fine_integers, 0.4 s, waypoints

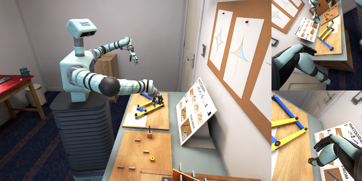R 536 -210 146, 1 0 -100, 80 60 1, 32, tips 12 17 105, 18 61 105, 4 62 106. L 420 369 272, 0 0 -100, -50 87 0, 81, tips 13 10 103, 18 -89 104, 3 -90 105. Base. Camera 348 -1105 734, 5 88 -46, 100 -8 -5
53649,-21043,14588,14096,27975,24,3182,1220,1710,10478,1759,6138,10513,362,6166,10576,41978,36903,27233,-8139,30327,30,8060,1277,1034,10331,1779,-8903,10426,345,-8952,10525,0,0,0

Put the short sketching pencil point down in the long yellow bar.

47082,-34964,13770,12219,28917,-1,3221,1237,1653,10475,1757,6142,10511,315,6107,10569,42030,36881,27280,-8147,30327,50,8060,1277,1030,10332,1780,-8899,10427,345,-8948,10526,7,-18,-1
